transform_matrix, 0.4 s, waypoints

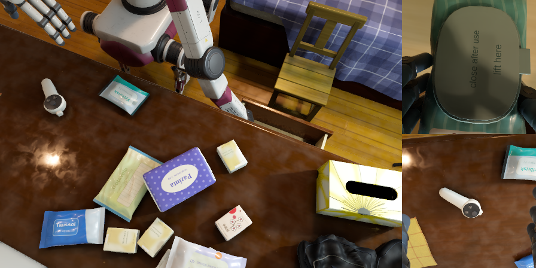R 527 64 905, 0 0 -100, 0 100 0, 126, tips 0 -75 145, 23 74 147, 0 74 147, -23 74 147. L 338 637 202, 5 30 -95, -99 -8 -8, 77, tips 0 51 144, 23 -45 147, 0 -44 146, -23 -41 146. Camera 823 617 1401, -36 -17 -92, -41 91 -1
right matrix: -1.000 0.000 0.003 0.527 0.000 1.000 -0.001 0.064 -0.003 -0.001 -1.000 0.905; gripper: 0.126; thumb: 0.000 -0.075 0.145; index: 0.023 0.074 0.147; middle: 0.000 0.074 0.147; ring: -0.023 0.074 0.147
left matrix: 0.096 -0.994 0.052 0.338 -0.952 -0.076 0.297 0.637 -0.291 -0.078 -0.953 0.202; gripper: 0.077; thumb: 0.000 0.051 0.144; index: 0.023 -0.045 0.147; middle: 0.000 -0.044 0.146; ring: -0.023 -0.041 0.146

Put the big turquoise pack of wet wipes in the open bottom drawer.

right matrix: -1.000 0.000 0.000 0.528 0.000 1.000 0.000 0.064 0.000 0.000 -1.000 0.904
left matrix: 0.013 -0.998 0.055 0.356 -0.936 0.007 0.352 0.605 -0.352 -0.056 -0.935 0.178; gripper: 0.063; thumb: 0.000 0.029 0.144; index: 0.023 -0.030 0.145; middle: 0.000 -0.030 0.145; ring: -0.023 -0.031 0.145
